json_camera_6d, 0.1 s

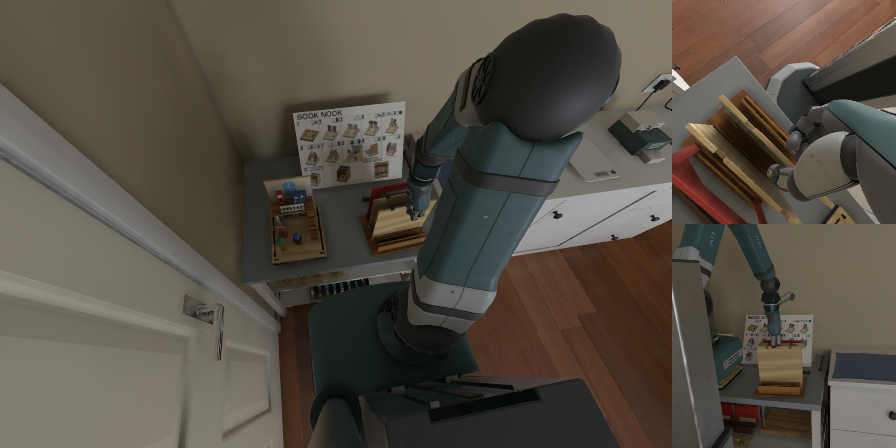R 220 -84 801, -17 -11 98, 23 96 15, 9, tips 17 49 121, 23 72 99, 5 74 105. Base. Head -10 61. Camera 1652, 0 -49 -87
{"arm": {"position": [0.220, -0.084, 0.801], "rotation": [0.958, -0.250, 0.141, 0.229, 0.962, 0.148], "gripper": 0.009, "thumb": [0.017, 0.049, 0.121], "index": [0.023, 0.072, 0.099], "middle": [0.005, 0.074, 0.105]}, "base": [0.000, 0.000, 0.000], "head": [-0.167, 1.058]}

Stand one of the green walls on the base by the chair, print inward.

{"arm": {"position": [0.220, -0.080, 0.809], "rotation": [0.958, -0.250, 0.142, 0.229, 0.962, 0.148], "gripper": 0.009, "thumb": [0.017, 0.049, 0.120], "index": [0.023, 0.071, 0.099], "middle": [0.005, 0.073, 0.105]}, "base": [0.000, 0.000, 0.000], "head": [-0.164, 1.058]}
